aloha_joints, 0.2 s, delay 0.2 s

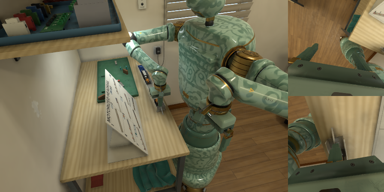R joints 97 16 -118 126 94 -79 54, 291 -49 41, 1 1 -100, 99 -15 0, 0. L joints 107 91 -84 133 147 -128 89, 310 386 247, 0 1 -100, 0 -100 -1, 110. Torso joints 342. Base. Camera 641 679 735, -26 -75 -61, -93 37 -6
[1.866, 1.583, -1.462, 2.317, 2.562, -2.239, 1.555, 1.00, 1.686, 0.283, -2.065, 2.198, 1.647, -1.384, 0.951, 0.00, 0.342, 0.000, 0.000, 0.000]

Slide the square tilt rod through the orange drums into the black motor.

[1.867, 1.583, -1.462, 2.317, 2.564, -2.241, 1.556, 1.00, 1.693, 0.274, -2.066, 2.200, 1.657, -1.390, 0.958, 0.00, 0.342, 0.000, 0.000, 0.000]
